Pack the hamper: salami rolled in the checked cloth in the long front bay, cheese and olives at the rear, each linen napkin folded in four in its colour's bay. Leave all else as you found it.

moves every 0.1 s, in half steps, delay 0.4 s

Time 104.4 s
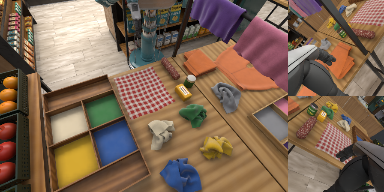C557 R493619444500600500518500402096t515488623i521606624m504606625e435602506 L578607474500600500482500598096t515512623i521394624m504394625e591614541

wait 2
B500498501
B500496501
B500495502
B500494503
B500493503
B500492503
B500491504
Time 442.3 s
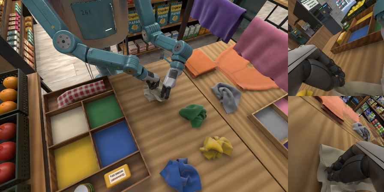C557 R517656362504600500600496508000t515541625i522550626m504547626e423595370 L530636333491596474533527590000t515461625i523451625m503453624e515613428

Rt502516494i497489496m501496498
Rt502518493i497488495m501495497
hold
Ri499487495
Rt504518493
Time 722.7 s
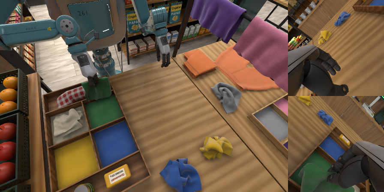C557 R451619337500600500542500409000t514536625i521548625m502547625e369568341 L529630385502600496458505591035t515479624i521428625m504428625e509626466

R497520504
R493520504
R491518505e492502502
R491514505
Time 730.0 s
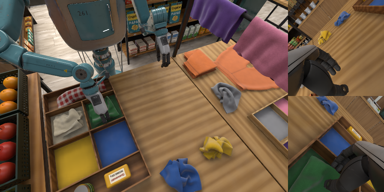C557 R459647313500600500542500409032t515524625i521569626m505571626e378578343 L529630385502600496458505591035t515479624i521428625m504428625e509626466

R488466511503500501500
R481468516
R476468519504500503500
R474470520505500502500
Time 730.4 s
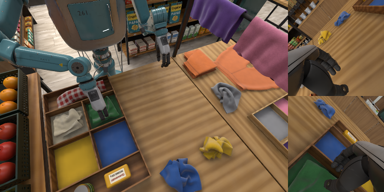C557 R458639314500600500542500409031t515524625i521569626m505570626e376574342 L529630385502600496458505591035t515479624i521428625m504428625e509626466

R474470520505500502500
R473472518504500503500e476478497
R475474517504500503500e478476498
R474476516506500503500
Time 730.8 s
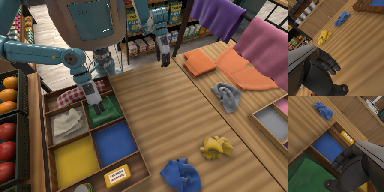C557 R454632317499600502542502409031t515524625i521569626m505570626e370571341 L529630385502600496458505591035t515479624i521428625m504428625e509626466

R474474516509500504500
R473476517509500504500
R472478515508500503500
R475482513506498503500
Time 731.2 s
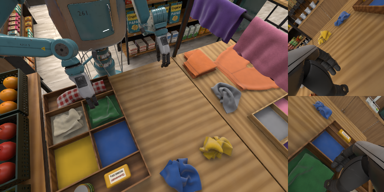C557 R448626322497600505542506409031t515524625i521569626m505570626e365566341 L529630385502600496458505591035t515479624i521428625m504428625e509626466

R481488507
R491494505503500501500
hold
hold
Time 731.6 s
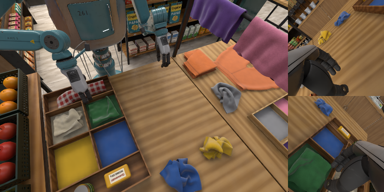C557 R442621325495599511542512410031t515524625i521569626m505570626e360563341 L529630385502600496458505591035t515479624i521428625m504428625e509626466

hold
R491500496t500506500i500494500m500494500
R480498492
R467496488497500499500t500506500i500494500m500494500
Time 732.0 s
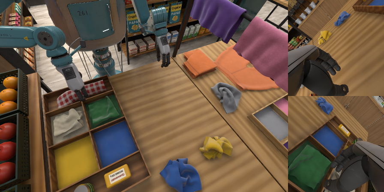C557 R440620326494599512542514410031t515524625i521569626m505570626e359563342 L529630385502600496458505591035t515479624i521428625m504428625e509626466

R457496482t500505500i500494500m500494500
R453498479t500505500i500494500m500494500
R453498479497500499500t500505500i500494500m500494500
R455498478t500505500
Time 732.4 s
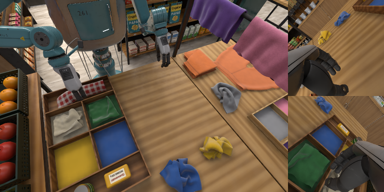C557 R436619324495599512542513410020t515529625i521564626m505564626e355563343 L529630385502600496458505591035t515479624i521428625m504428625e509626466

R456498476t500505499i500496499m500498499
R458500475t500503499i500499499e465490516
R458500475t500501500e465486516
R458500472
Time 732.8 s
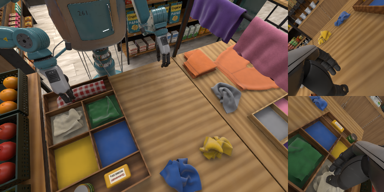C557 R426619320495599510542511410007t515535625i521557626m505557626e345562346 L529630385502600496458505591035t515479624i521428625m504428625e509626466

R460502471
R461504468
R461504468
R469504475
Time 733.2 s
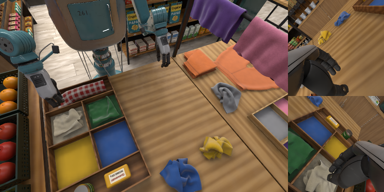C557 R417619314495599510542511410003t515538624i521556625m505556625e338560349 L529630385502600496458505591035t515479624i521428625m504428625e509626466

R479504482
R488502490
hold
hold
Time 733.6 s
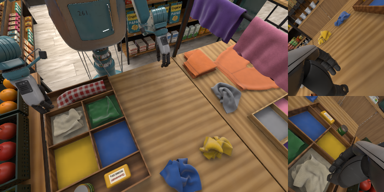C557 R409619308495599510542511410003t515538625i521556625m505556625e333560352 L529630385502600496458505591035t515479624i521428625m504428625e509626466

hold
R501508502497500499500
R500518504
R498530510496502497500
R499536512494500497500
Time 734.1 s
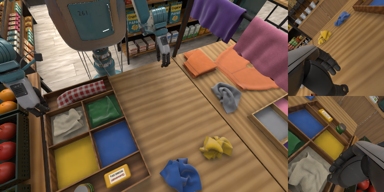C557 R408620307495599510542511410003t515538625i521556625m505556625e333560353 L529630385502600496458505591035t515479624i521428625m504428625e509626466

R499538512494500497500
R498538510494500497500
R497540508494500497500
R498542510495500498500
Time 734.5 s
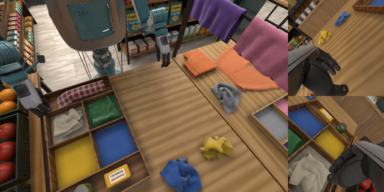C557 R408624308496600508542508409003t515538625i521556625m505556625e332563354 L529630385502600496458505591035t515479624i521428625m504428625e509626466

R500540509495500498500
R500540509494500497500
R499540507
R500540504e508512498
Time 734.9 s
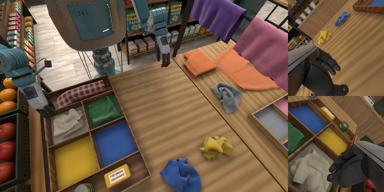C557 R408633310499600503542503409003t515538625i521556625m505556625e331566355 L529630385502600496458505591035t515479624i521428625m504428625e509626466

R502540504e511510494
R502540504
R500532504
R499522503
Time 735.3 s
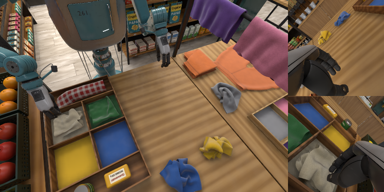C557 R408640311500600500542500409003t515538625i521556625m505556625e331569355 L529630385502600496458505591035t515479624i521428625m504428625e509626466

R501512502
hold
hold
hold
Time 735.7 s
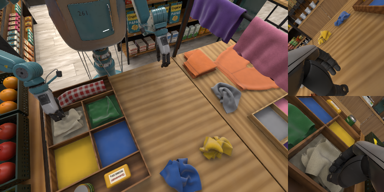C557 R408649312500600500542500409003t515538625i521556625m505556625e333572355 L529630385502600496458505591035t515479624i521428625m504428625e509626466

R500502500
R500506500
R501510502
R501510502
R503508501
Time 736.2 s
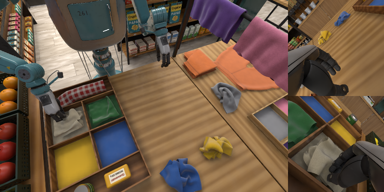C557 R408650312500600500542500409003t515538625i521556625m505556625e333573355 L529630385502600496458505591035t515479624i521428625m504428625e509626466

R503506501
R504504503
R506502503
R509500504
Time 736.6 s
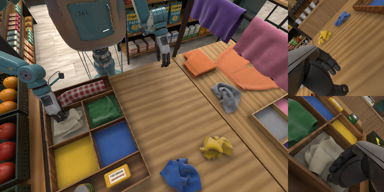C557 R408652313500600500542500409003t515538625i521556625m505556625e333574355 L529630385502600496458505591035t515479624i521428625m504428625e509626466

R509500504
R510500506
R510500506
R510500506
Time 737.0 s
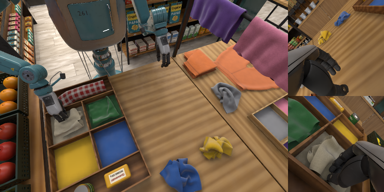C557 R410653313500600500542500409003t515538625i521556625m505556625e335574354 L529630385502600496458505591035t515479624i521428625m504428625e509626466

R509502504
R511500503
R512500505
R512500505
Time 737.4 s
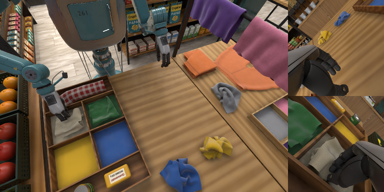C557 R412653314500600500542500409003t515538625i521556625m505556625e336575354 L529630385502600496458505591035t515479624i521428625m504428625e509626466

R509500504
R509500504
R512500505
R512500505
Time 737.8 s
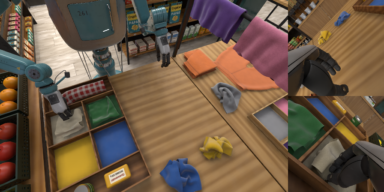C557 R414653316500600500542500409003t515538625i521556625m505556625e337576353 L529630385502600496458505591035t515479624i521428625m504428625e509626466

R511500503
R511500503
R511500503
R510500506
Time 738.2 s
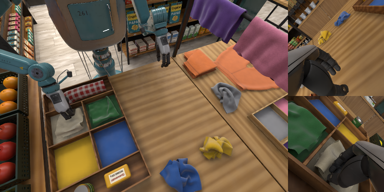C557 R416653316500600500542500409003t515538625i521556625m505556625e339577352 L529630385502600496458505591035t515479624i521428625m504428625e509626466

R510500506
R511500503
R511500503
R509500504
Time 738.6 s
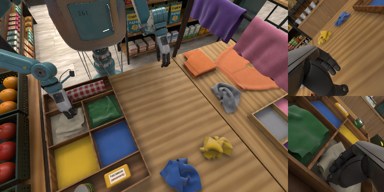C557 R418653317500600500542500409003t515538625i521556625m505556625e340578352 L529630385502600496458505591035t515479624i521428625m504428625e509626466

hold
hold
hold
hold
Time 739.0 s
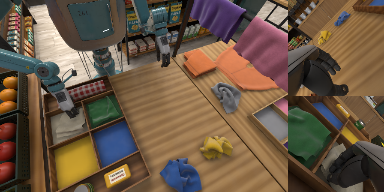C557 R421653318500600500542500409003t515538625i521556625m505556625e342579351 L529630385502600496458505591035t515479624i521428625m504428625e509626466

R502492499
R503484501
R503472501e500484496
R502466499e499478494
R502462499503500501500
R502462499504500503500
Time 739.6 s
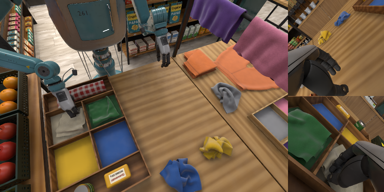C557 R421651319500600500542500409003t515538625i521556625m505556625e342578351 L529630385502600496458505591035t515479624i521428625m504428625e509626466

R499462498504500503500
R498464496505500502500
R497464495505500502500
R495462494505500502500
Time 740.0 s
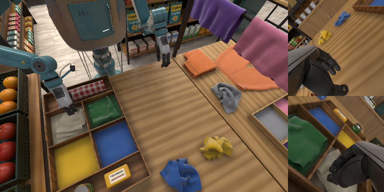C557 R421643318499600501542501409003t515538625i521556625m505556625e341574350 L529630385502600496458505591035t515479624i521428625m504428625e509626466

R495462494505500502500
R492464493505500504500
R491464491505500504500
R491464491505500502500
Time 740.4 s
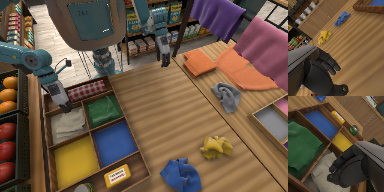C557 R421636318498600504542504409003t515538625i521556625m505556625e341571350 L529630385502600496458505591035t515479624i521428625m504428625e509626466

R492472493
R493480495503500501500
R495488496
hold
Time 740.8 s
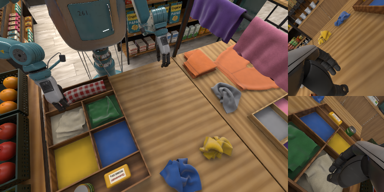C557 R419628316496600508542509410003t515538625i521556625m505556625e339566349 L529630385502600496458505591035t515479624i521428625m504428625e509626466

R500500500
hold
hold
R509496500498502501500t500494500i500506501m500506501 L501502502500498500500
